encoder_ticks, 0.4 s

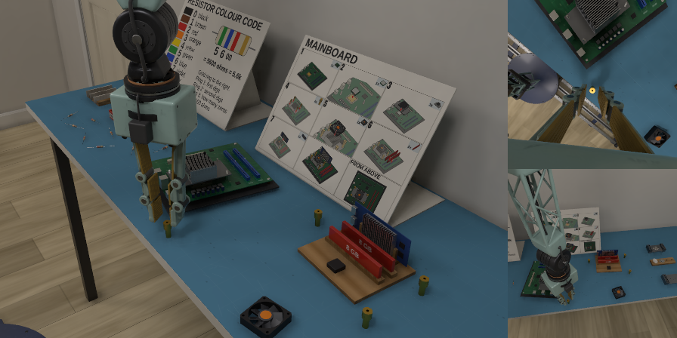R joints 43 47 132 0 1 -76, 434 -381 63, 0 0 -100, 55 -84 0, 32. Torso joints 232. Camera 75 -1125 632, 52 68 -51, 79 -61 0
2541,2582,3554,2042,2058,1185,32,232

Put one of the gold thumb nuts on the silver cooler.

2542,2598,3552,2033,2043,1193,32,232
